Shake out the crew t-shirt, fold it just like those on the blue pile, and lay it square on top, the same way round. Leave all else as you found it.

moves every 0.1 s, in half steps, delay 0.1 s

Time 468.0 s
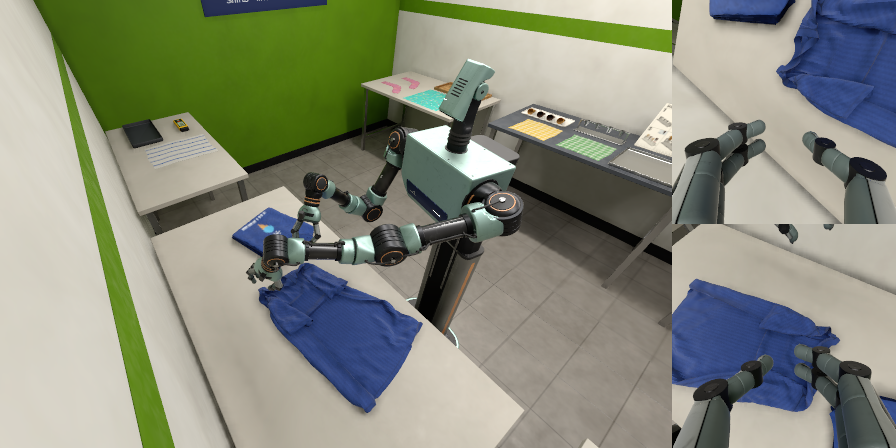C542 R470709451482582446405499530022t500479646i512519647m488519647e535712512 L442707403466591523585541467040t500529645i512472647m488472646e538660405

B482501562
B485501550
B490501533
B495500516
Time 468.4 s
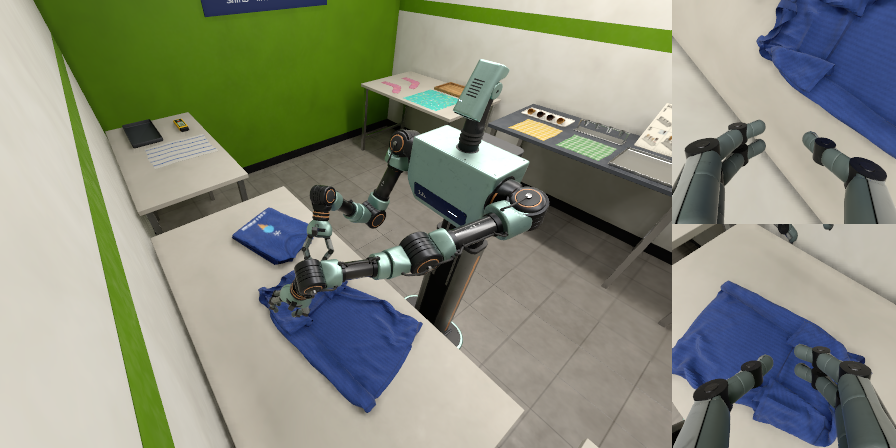C542 R483709431491582444401499513022t500479646i512519647m488519647e537712501 L464707379462591517589541482040t500529645i512472647m488472646e561660396

hold
hold
hold
hold
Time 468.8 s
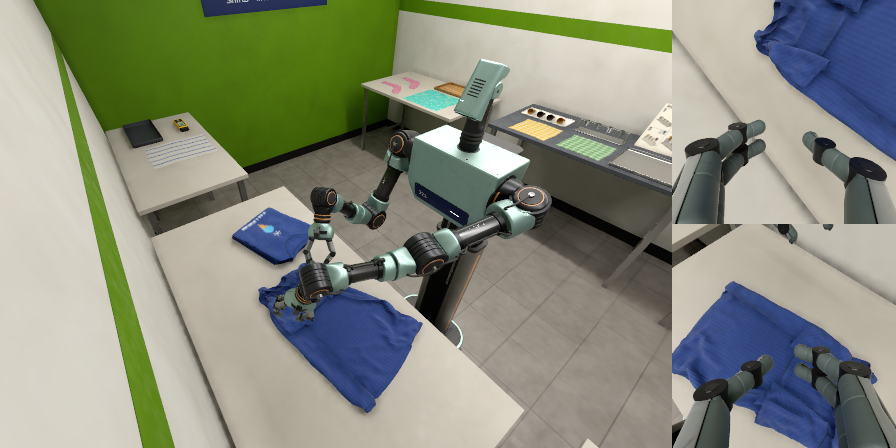C542 R483709430492582443401499513022t500479646i512519647m488519647e536712501 L464707378462591517590541482040t500529645i512472647m488472646e561660396

hold
hold
hold
hold
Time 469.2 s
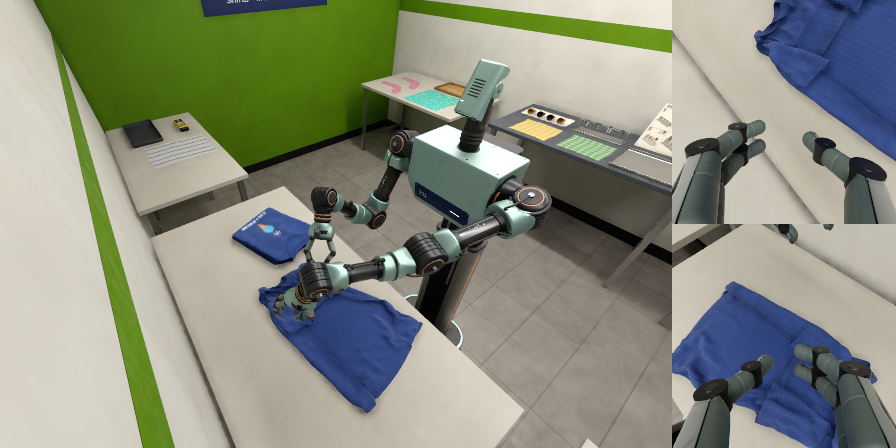C542 R483709430492582443401499513022t500479646i512519647m488519647e537712501 L464707378462591517590541482040t500529645i512472647m488472646e561660396

hold
hold
L530524483492506497500t500505500i500495500m500495500
L555550466486514492500i500496500
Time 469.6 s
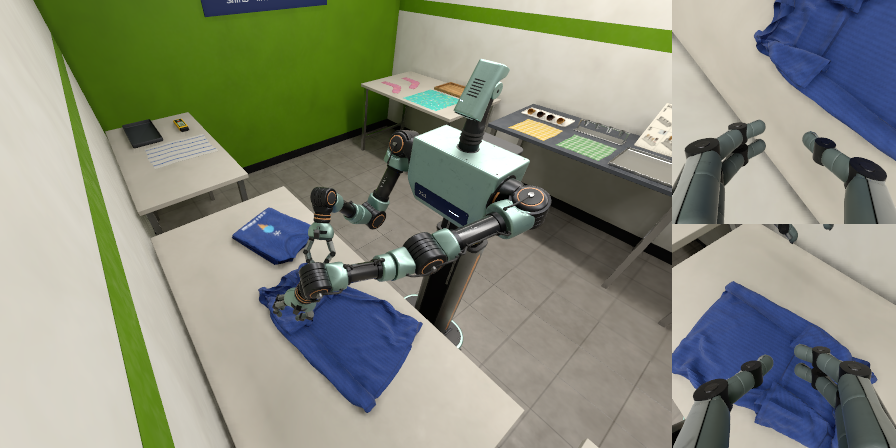C542 R483709430492582443401499513022t500479646i512519647m488519647e537712501 L464707378462591517590541482040t500529645i512472647m488472646e561660396

L568568456483518490500t500509500i500491500m500491500
L566564455483518490500t500504500i500496500m500496500
L565566456483518490500t500510500i500490500m500490500
L565564456484518488500t500504500i500496500m500496500
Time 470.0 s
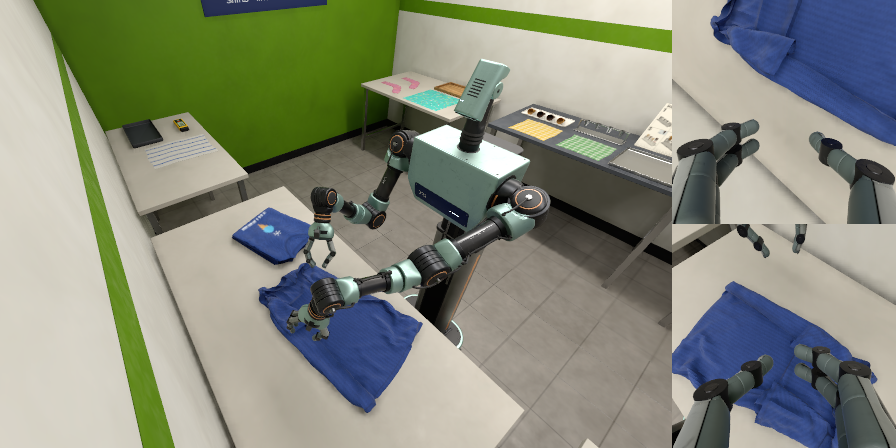C542 R483709430492582443401499513022t500479646i512519647m488519647e537712501 L477721369470595510589532467054t500536645i512465647m488465646e566672396

L564562458484518491500t500511500i500489500m500489500
L565564456483518490500t500503500i500496500m500496500
L565566456483518490500t500510500i500489500m500489500
L564564458483518490500t500503500i500496500m500496500
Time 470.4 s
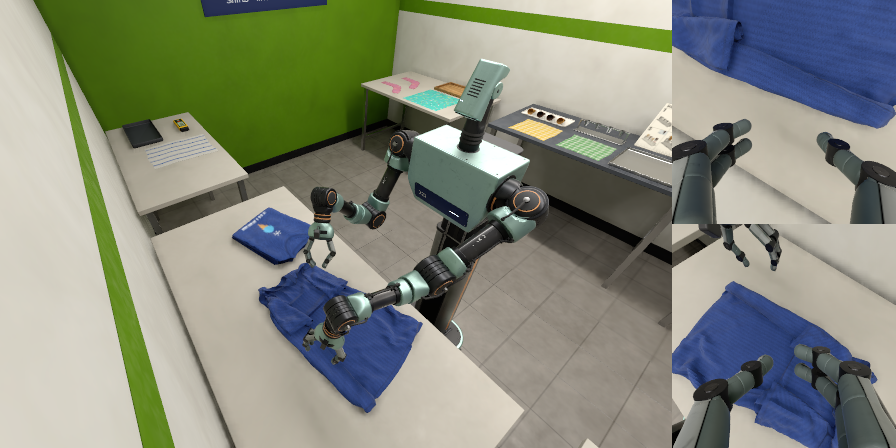C542 R483709430492582443401499513022t500479646i512519647m488519647e537712501 L491736358478598501585519451073t500546645i512455647m488456646e574684396

L565564456483518490500t500511500i500489500m500489500
L565564456483518490500t500503500i500497500m500497500
L562564457483516490500t500511500i500490500m500490500
L562562461484516491500t500510500i500490500m500490500
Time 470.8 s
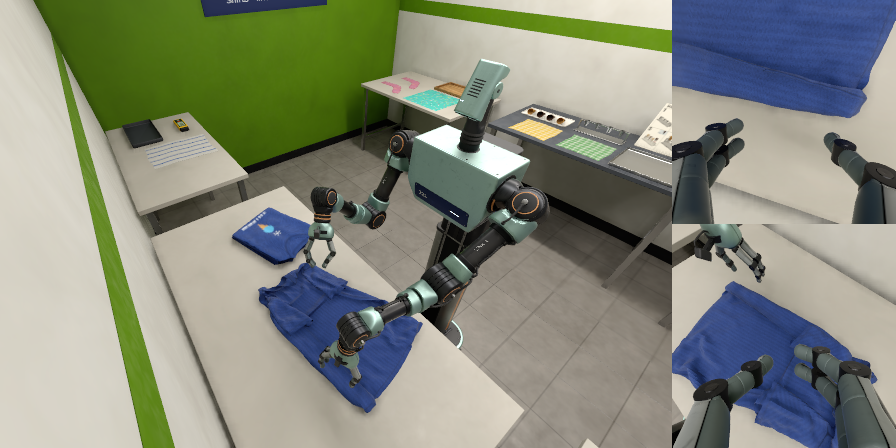C542 R483709430492582443401499513022t500479646i512519647m488519647e537712501 L504749349485599492579507439089t500554646i512447647m488447647e581692395

L539538474489510494500
hold
L502498501
hold
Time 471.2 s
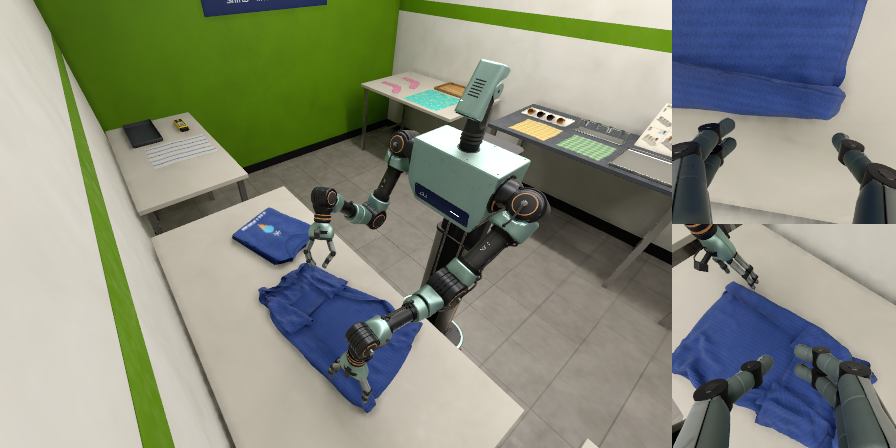C542 R483709430492582444401499513022t500479646i512519647m488519647e537712501 L509755345487598488576502435106t500562646i512439647m488439647e584695395

hold
hold
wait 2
L500498503
hold
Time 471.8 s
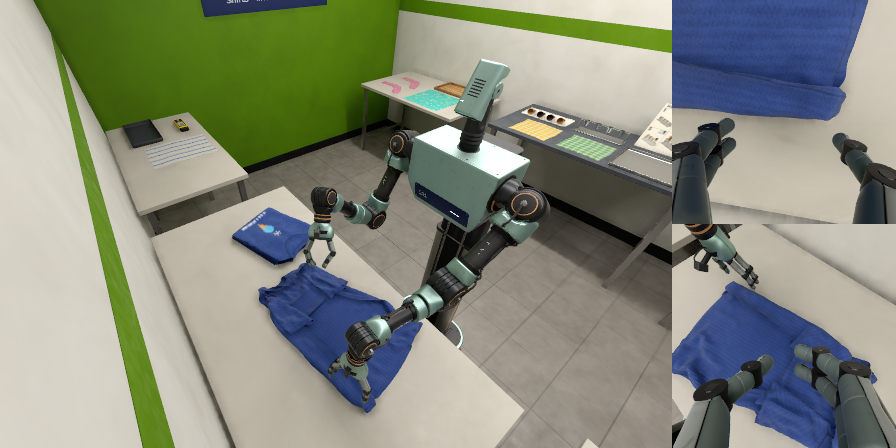C542 R483709430492582444401499513022t500479646i512519647m488519647e537712501 L509755345487598488576502435107t500563646i512438647m488439647e584695395

hold
hold
L499512502501500498500t500503500i500496500m500496500
L496526505t500504500
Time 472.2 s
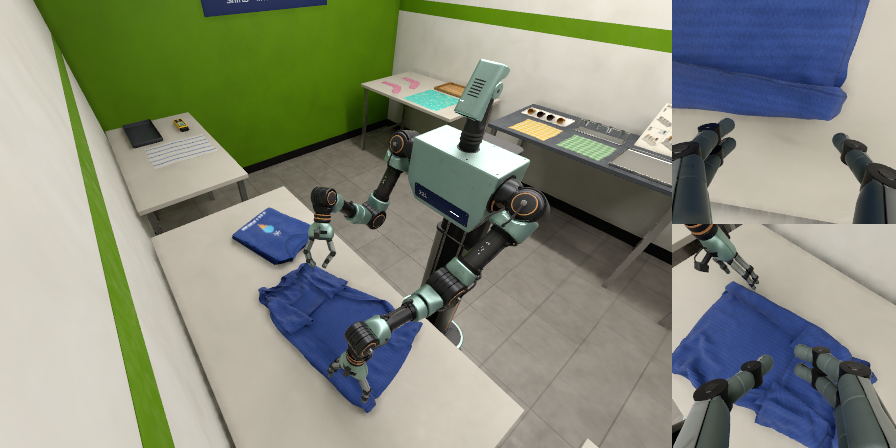C542 R483709430492582443401499513022t500479646i512519647m488519647e537712501 L509755346487598488576502435107t500563646i512438647m488439647e584694395

L494534508502500497500t500506500i500494500m500494500
L496536509t500503500i500497500m500497500
L494534508501502498500t500505500i500495500m500495500
L497534508501502498500
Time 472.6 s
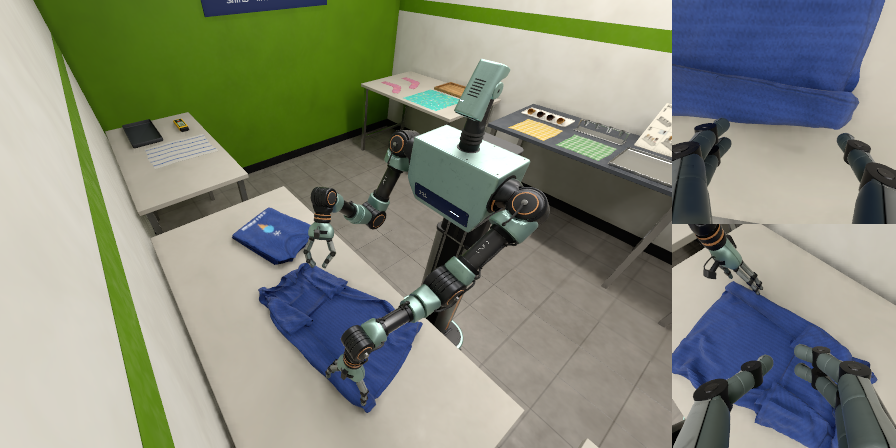C542 R483709430492582444401499513022t500479646i512519647m488519647e537712501 L507761346489599489576501435119t500568646i512432647m488433647e582692394

L498524506501500498500t500503500
L502516504
L502510501
L504510501
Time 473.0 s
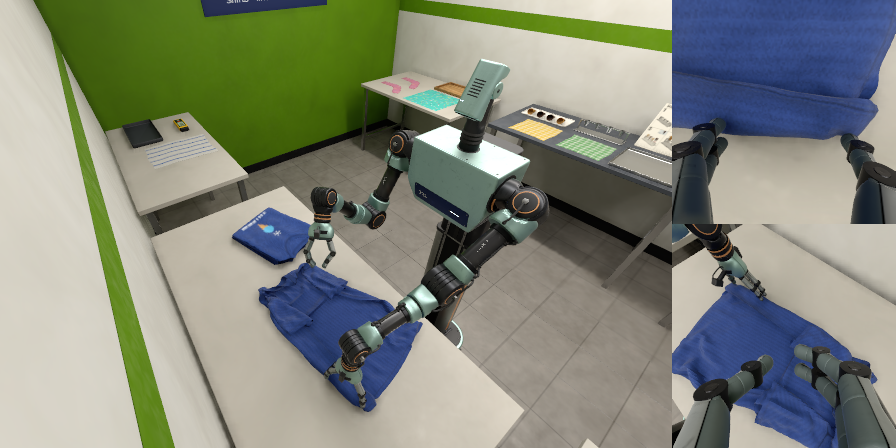C542 R483709430492582443401499513022t500479646i512519647m488519647e537712501 L506767348491599490576501435126t500572645i512429647m488429647e579688392

L504506501
hold
hold
hold
L507498508503500500500
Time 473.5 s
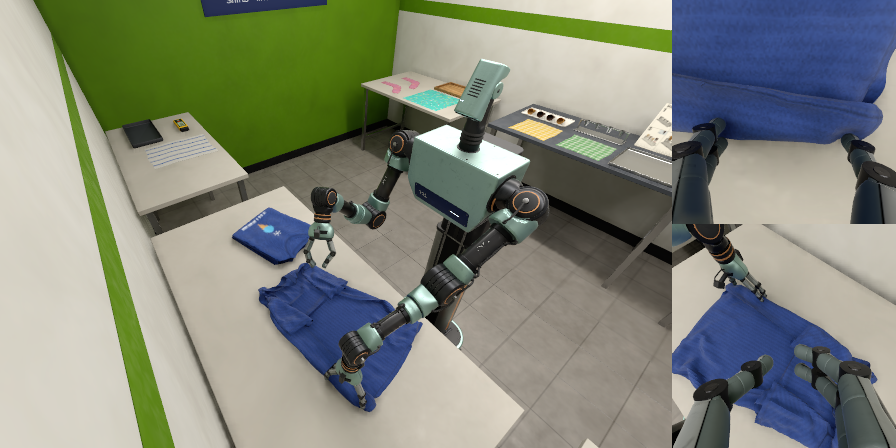C542 R483709430492582443401499513022t500479646i512519647m488519647e537712501 L507769347490599490576501435126t500572645i512429647m488429647e578687391

L512498514504498498500
L514498518505496496500
L513498520505496496500
L513496520505496496500
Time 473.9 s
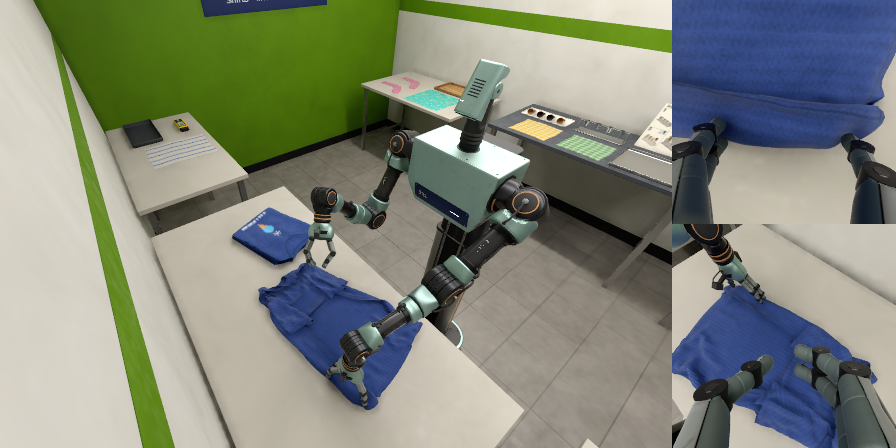C542 R483709430492582444401499513022t500479646i512519647m488519647e537712501 L508769350492599493577501437126t500572645i512429647m488429647e579689392

L514498518504496498500
L514498518504496498500
L514498518505496496500
L512498517505496496500
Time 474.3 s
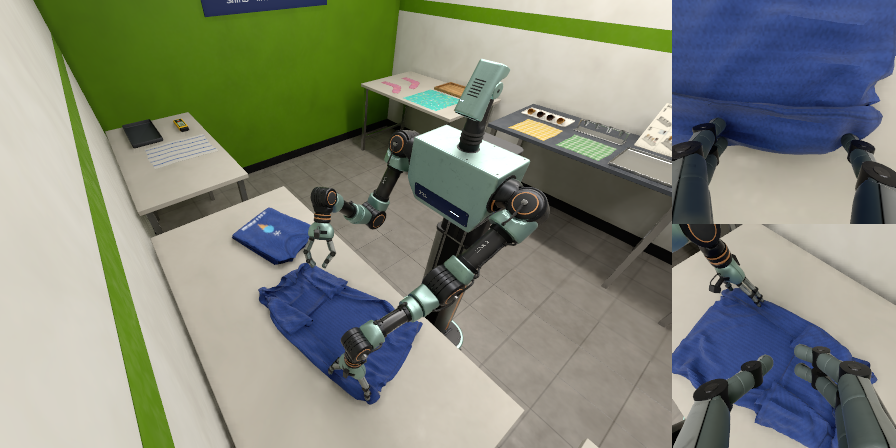C542 R483709430492582443401499513022t500479646i512519647m488519647e537712501 L510769353494600495579502439126t500572645i512429647m488429647e581692395

L512498517505496496500
L509498512
hold
hold
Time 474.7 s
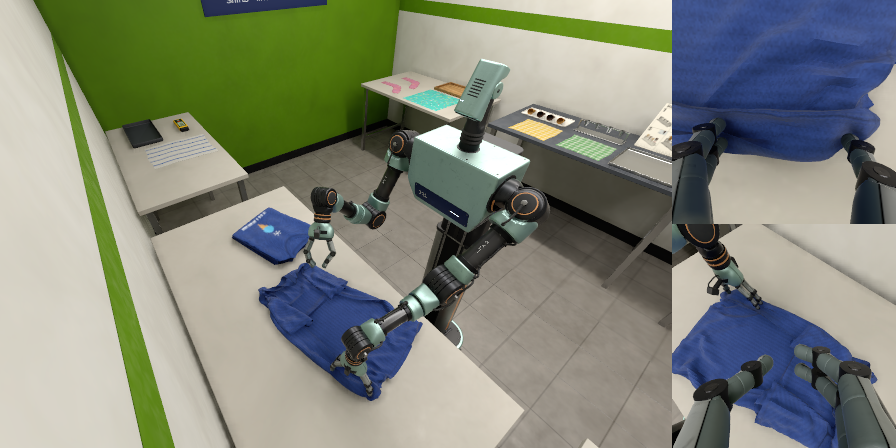C542 R483709430492582444401499513022t500479646i512519647m488519647e537712501 L512769356496600498580502440126t500572645i512429647m488429647e582693396

hold
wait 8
R507510510503492502500i500501500m500501500 L504482501
R512522517504486505500t500493500i500507500m500507500 L504464501
R514528521505482506500 L503454502
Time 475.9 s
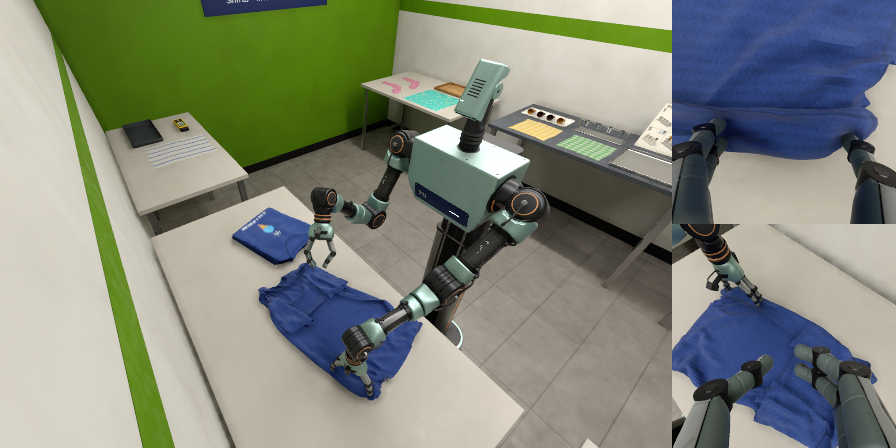C542 R484711431493583444400498509023t500479646i512520647m488519647e537712501 L512767356496600498580502440126t500572645i512429647m488429647e582694396

R514526521505482506500t500498500i500502500m500502500 L504456505500498500500t500497500i500503500m500503500
R513526522505480506500t500498500i500503500m500503500 L515466514504488501500t500493502i500504501m500505501
R513526520505480506500 L529476524509476502500t500497500i500502500m500503500
R513526520505482506500 L539482532512470504500t500498500
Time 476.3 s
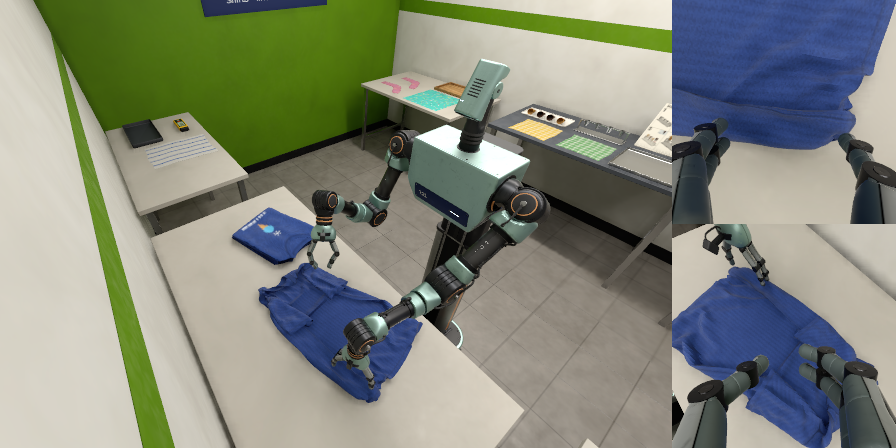C542 R487717436497585447400493494034t500474646i512525647m488525647e539714508 L515759358496600500585504448118t500568646i512432647m488433647e586698400

R514526521505482506500 L539482532511470506500t500492502i500506502m500506502
R516528522505482506500 L539484532511470506500t500499499i500502499m500502499
R514526521505482506500t500499500 L539482532512468504500t500498499i500507499m500503499
R513526520505482506500 L537482530512468504500t500500499i500501499m500502499
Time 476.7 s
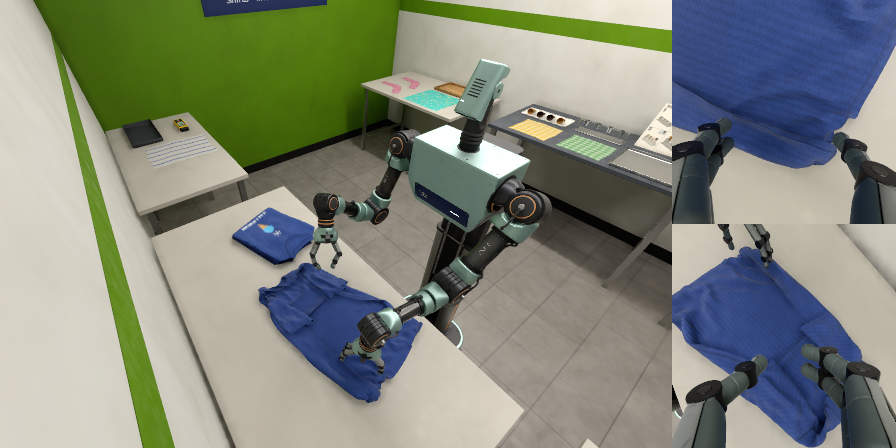C542 R489722440499586449402489483036t500473646i512526647m488526647e541715511 L521756364491599506593510465111t500564647i512435648m488436647e592704404

R513526520505480506500 L539482532512468504500t500497499i500503499m500504499
R514528521505482506500 L539484532512470504500i500504500m500505500
R514528521505482506500i500501500m500501500 L539484532512470504500t500493500m500505500
R514526521505482506500 L536482532512470504500t500497500i500505500m500506500
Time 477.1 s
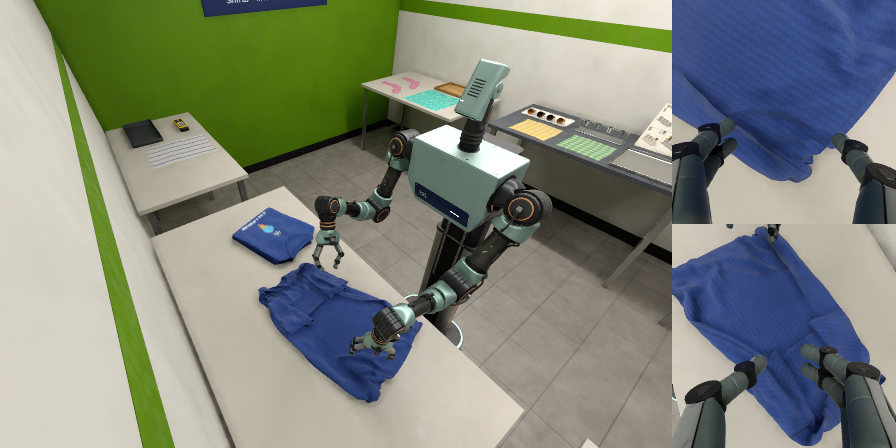C542 R492728444502588453406486470037t500472646i512527647m488526647e543716516 L529753370486598512598515488104t500562645i512440647m488441646e600709408

R513526520505482506500 L536482532510470503500t500494500i500504500
R514526521505482506500 L537484530510470503500t500493500i500504500m500505500
R514528521505482506500t500499499 L540486533512470504500t500491500i500505500m500506500
R514528521505480506500 L547496538512468504500i500505500m500506500
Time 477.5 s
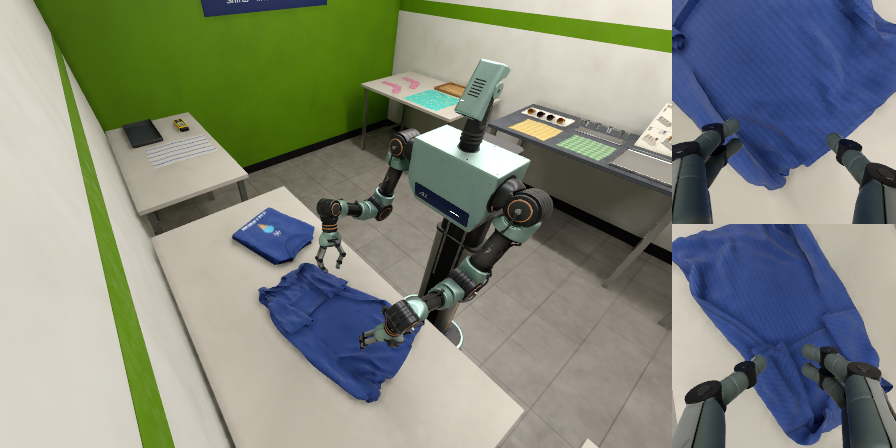C542 R494734448504590456411483457038t500472646i512527647m488527647e546716519 L536749377481597515598518510091t500554646i512445647m488447646e608713413

R514526521505482506500 L550506543512470504500t500497500i500505500m500506500
R514526521505482506500 L554514545512470504500i500505500m500505500
R514526521505482506500 L555514544511470506500t500497500i500505500m500506500
R513528520505482506500 L556514545511468506500t500499500i500505500
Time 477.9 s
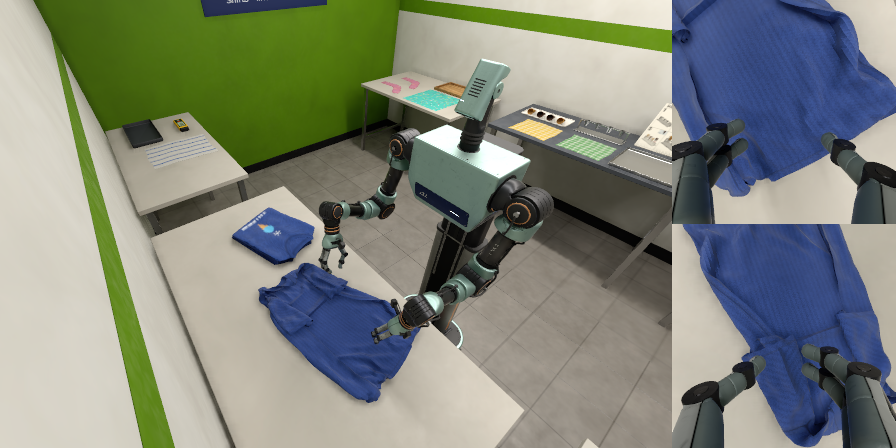C542 R497741452506592461419481444039t500471645i512527647m488527647e550717523 L547751386473595518592519535080t500549646i512451647m488454646e623718423

R513528520506482505500m500501499 L556514545512468504500t500494500i500505500m500505500
R514526521505482506500 L554514545512470504500t500498500i500505500m500504500
R514526521505480506500i500501500m500501500 L555516544511470506500t500493500i500505500m500505500
R514528521505482506500 L555514544511470506500t500498500i500505500m500504500
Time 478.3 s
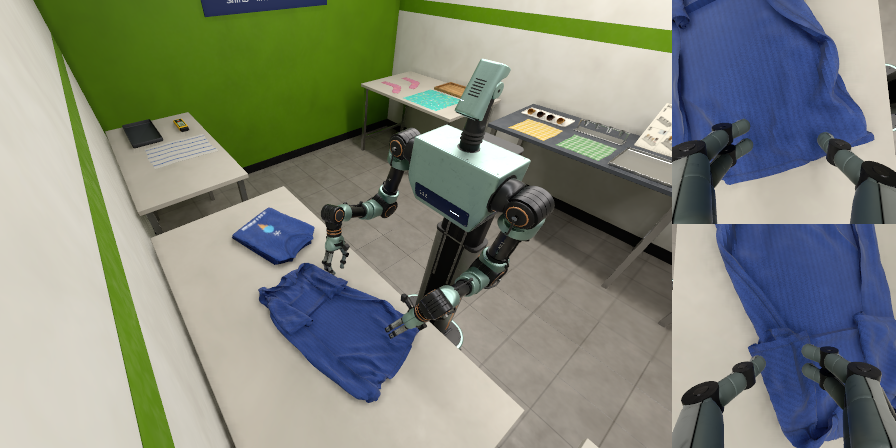C542 R500747456507593465428480433039t500471645i512527647m488528646e553717526 L558754395466592519581519556070t500545646i512457647m488459646e639717433

R513528520505482506500 L555514546512470504500t500496500i500505500m500505500
R516528519505482506500 L554514545512470504500t500496500i500505500m500504500
R513526520505482506500t500499501 L554516545511468506500t500495500i500505500m500505500
R514526521505482506500 L555516546511468506500t500495500i500505500m500505500
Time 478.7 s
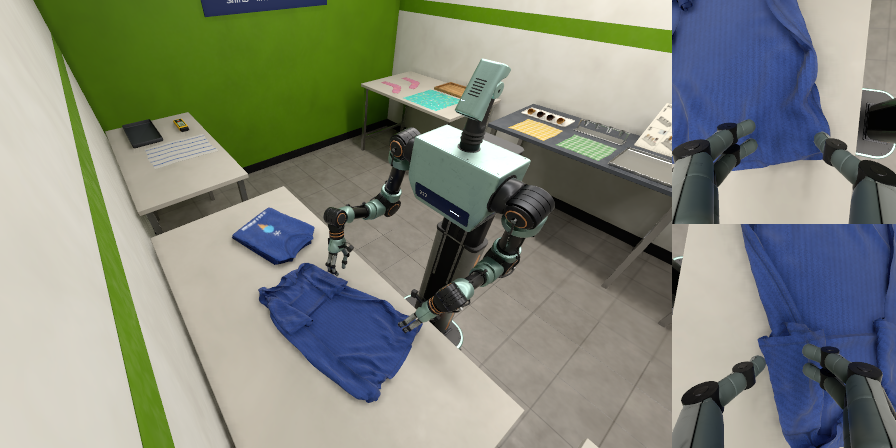C542 R502753460507595469439480424040t500471645i512528647m488528647e557717528 L569757404459589518566516574060t500540646i512462647m488464646e654713444

R513524520505482506500t500499500 L552514544509472504500t500495500i500505500
R510516513 L532506527506482502500t500495500m500502500
R505506504502496501500 Lt500493499i500505499m500505499
L502500501t500498500i500501500m500500501
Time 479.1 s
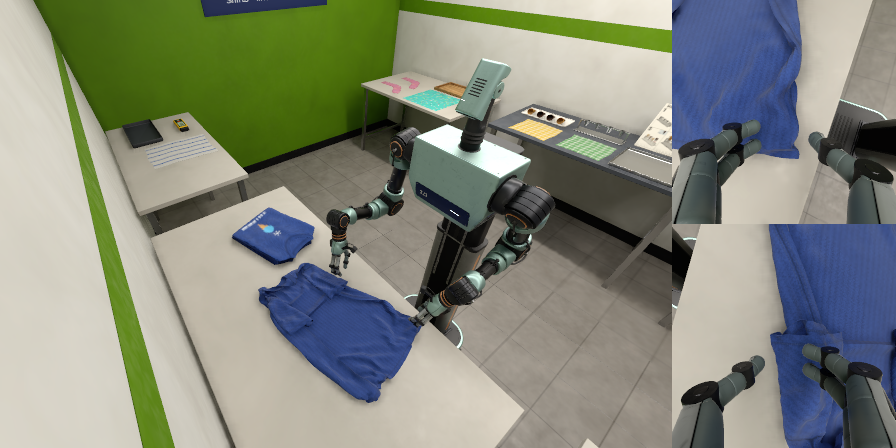C542 R504756463507596472446480418041t500470645i512528647m488528647e560717529 L576759410455588516554513583049t500534645i512467647m488468646e663707451

Lm500499500
hold
Lm500499500
hold
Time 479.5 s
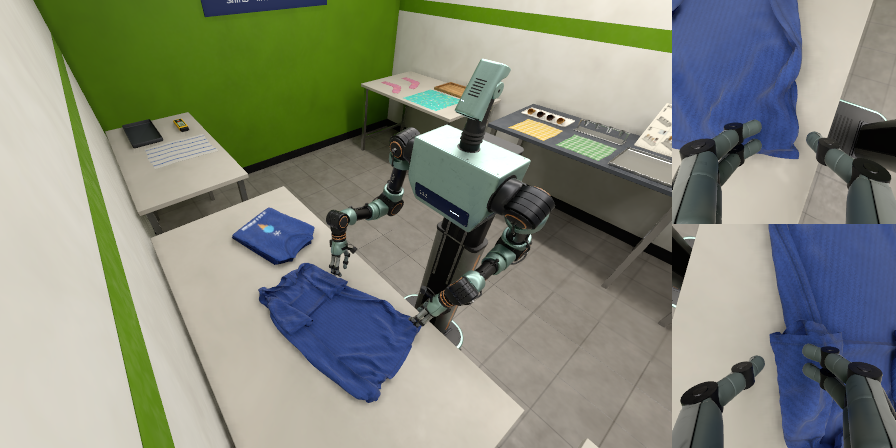C542 R504757463507596472446480418041t500470645i512528647m488528647e560717529 L576759410455588516555513583049t500533646i512468647m488467646e663707452

L501500498
hold
hold
L502500501
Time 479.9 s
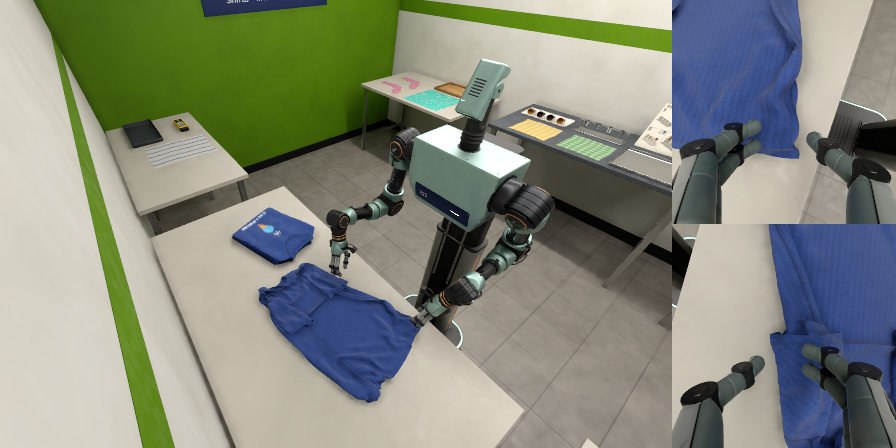C542 R504756463507596472446480418041t500470645i512528647m488528647e560717529 L576759410455588516555513583049t500533646i512467647m488467647e663707451

R502498501
R502506501t500501500i500499500m500499500 L500506503502500501500m500501500
R502520501499500502500 L499516502
R502532501t500502499i500498499m500498499 L499524502t500499500i500501500
R503536500t500506499i500494499m500495499 L499528502
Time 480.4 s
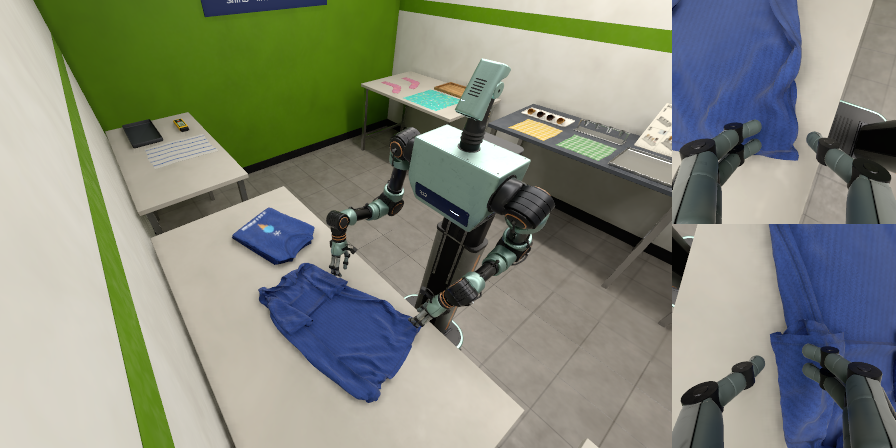C542 R504759463506596472446480418040t500471645i512528647m488528647e561717529 L575762410455588517555513583049t500533646i512467647m488468647e663707450

R503536500497500500500t500502500i500498500m500498500 L498528503m500501500
R502536501496500502500t500507499i500494499m500494499 L498528503503500500500
R500530503t500499501i500501501m500501501 L498524503
R502520501i500502500m500501500 L499518502
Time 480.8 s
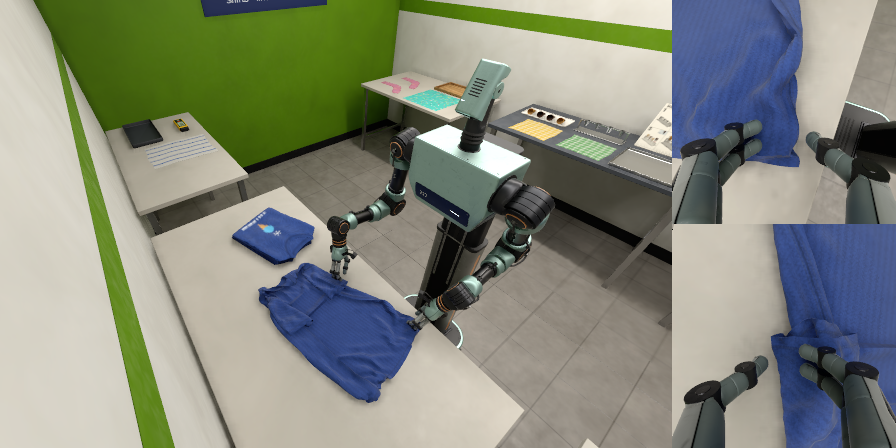C542 R504767463506595470446478419030t500476645i512523646m488523646e563717530 L575768411455588518555512583047t500533646i512468647m488468647e663708450

R501512498 L500512500
R500510500 L502510501
R502508501 L502508501
R502504501
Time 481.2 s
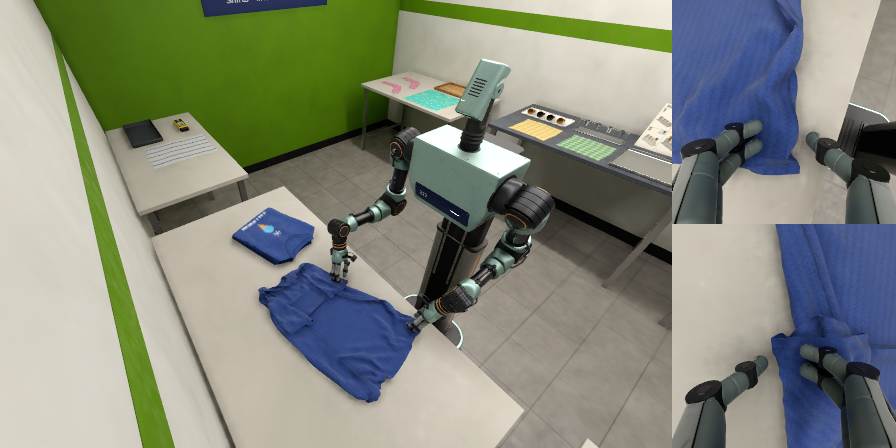C542 R504770463505595470446478419034t500474646i512526646m488525646e563717529 L574770411455587518555512583047t500532645i512468647m488468647e662708449

hold
L501504498
Lt500501500
hold
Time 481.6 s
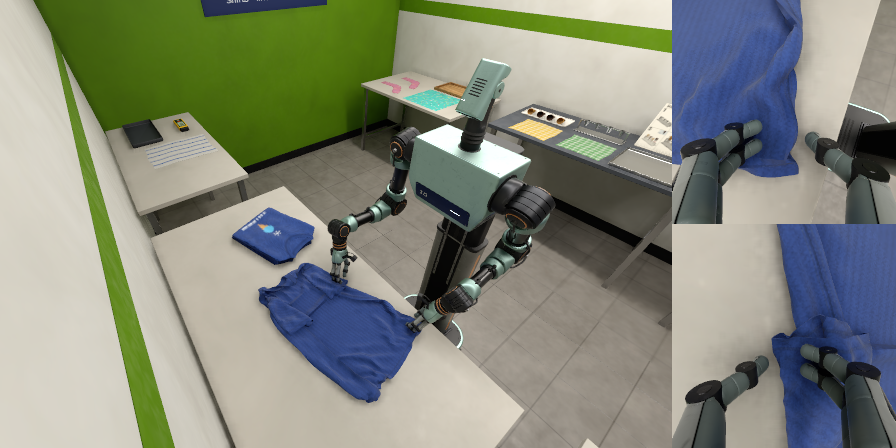C542 R504770463505595470446478419034t500475645i512526646m488525646e563717529 L575770411455587518555511583047t500532645i512468647m488468647e662708449

Rt500501500i500499500m500499500 L501504498497500500500t500498500i500502500m500502500
R500504500501498498500t500505499i500496499m500496499 L503506500t500492499i500506499m500506499
R500506500t500512497i500491498m500491498 L503506500496500499500t500484496i500512497m500512497
R500506497503500500500t500519494i500485496m500485496 Lt500475492i500519495m500519495
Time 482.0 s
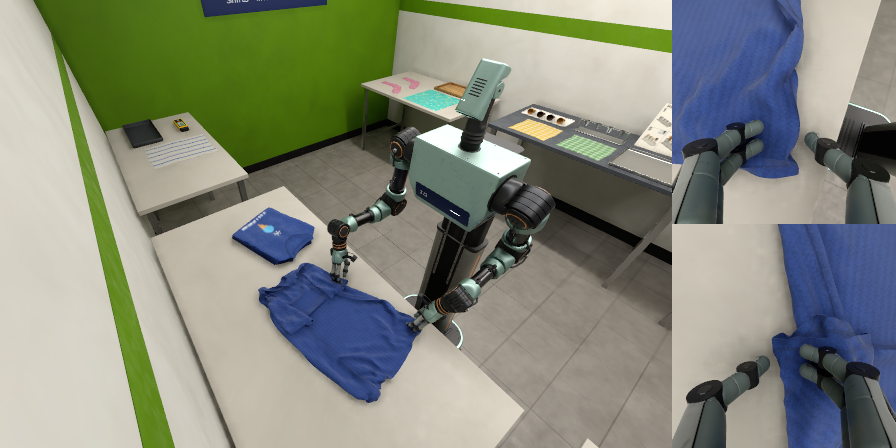C542 R504770463506596471447479418026t500479644i512522646m488522646e563717529 L575771411455587517555512583036t500526644i512473646m488473646e663708450

R500502497503500500500t500517494i500486496m500486496 L502504501497500500500t500479493i500516496m500517496
Rt500492503i500503502m500504502 Lt500491498i500509499m500510499
R502498501501500498500t500488505i500507503m500507503 L505502504499500502500t500503504i500501502m500502502
R503500502502500497500 L505502504t500506505m500499502
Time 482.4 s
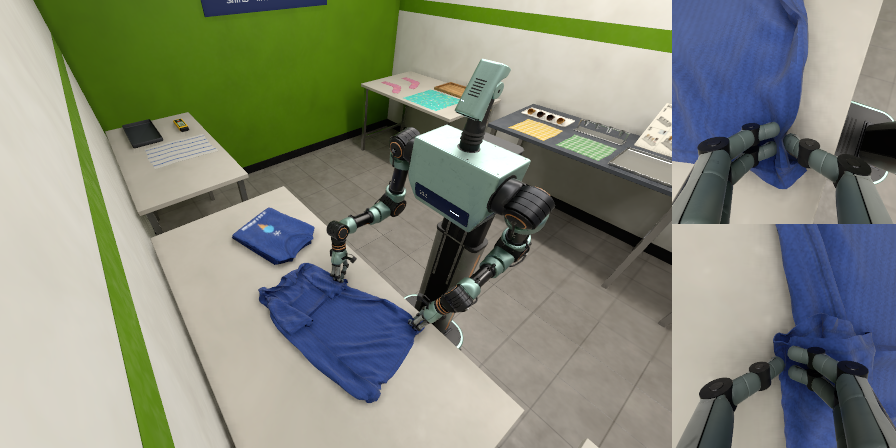C542 R504771463507596472446480418010t500487642i512515644m488514644e563718528 L575771411454588516555513583004t500508639i512488643m488487643e662707451

R503500502504500498500t500496502i500501501m500501501 L506502505497500500500t500505504i500497502m500498502
R502502501504500498500t500497502m500500501 Lt500506503i500496502m500496502
R502502501504500498500t500498501i500499500 L504504505499500502500t500507502i500495502m500496502
R502504501504500498500t500506498i500494498m500494498 L504504505499500502500t500506502m500496502
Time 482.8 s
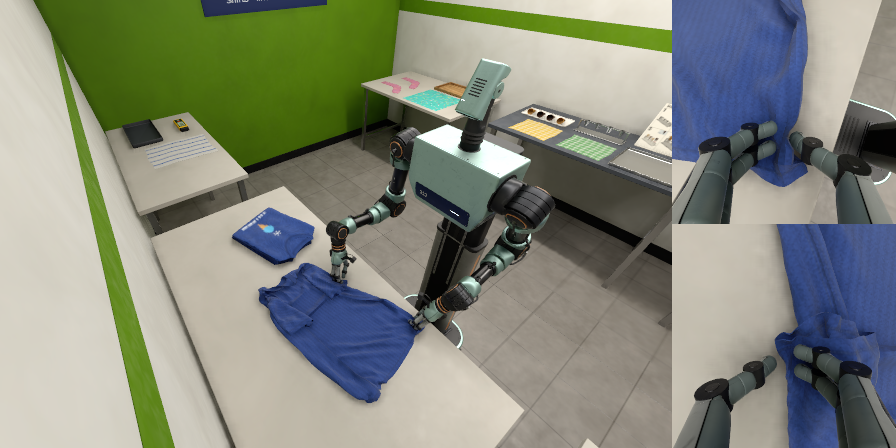C542 R504771463508596475446483418018t500483644i512519646m488518646e562718527 L575771411454587514554516583014t500515644i512484646m488484645e663706452

R503504502504500498500t500514495i500488496m500488496 Lt500504502i500499501m500498502
Rt500521490i500482493m500482493 L505504504497500500500m500497501
Rt500517492 Lt500496499i500506498m500503499
Rt500511495i500490496m500489496 L504504505t500488495i500512496m500510497
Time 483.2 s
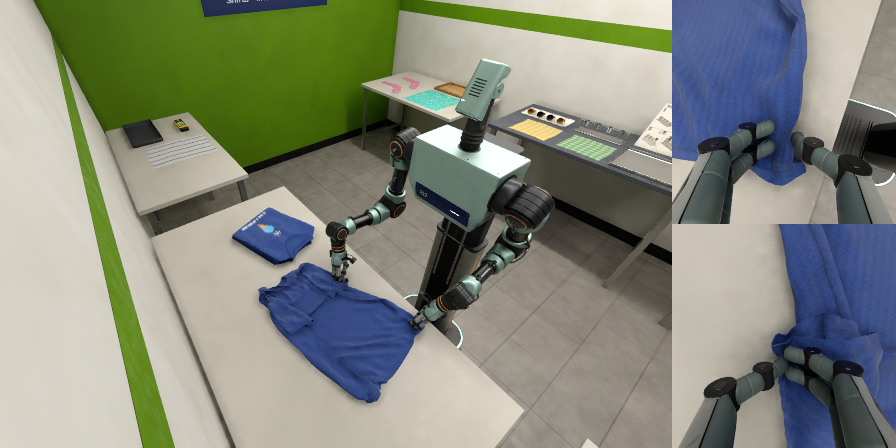C542 R504771464509597477446485417000t500499638i512505641m488507643e562718525 L576771412452587513554518582015t500515644i512483647m488482646e664705454

R502498501t500507498i500494499m500491497 Lt500480490i500519492m500518493
Rt500506499i500496500m500492498 L505502504t500477488i500519492m500520492
R503500502t500508496i500494498m500489496 Li500515493m500517493
Rt500507497i500494498m500490496 L505500504i500515494
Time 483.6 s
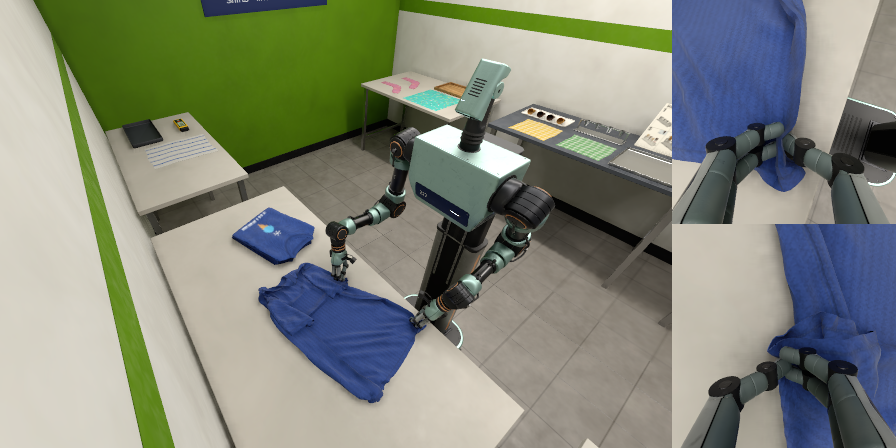C542 R504771464509597477446485417000t500499640i512504643m488507644e562718526 L576771412452587512554518582000t500504640i512492643m488490643e663705455

Rm500490496 Lt500484491
Rt500506497 L502500504i500516493m500516493
R502500504t500514492i500489495m500484493 L502500504m500517493
Rt500516490i500487493m500482491 Lt500483490
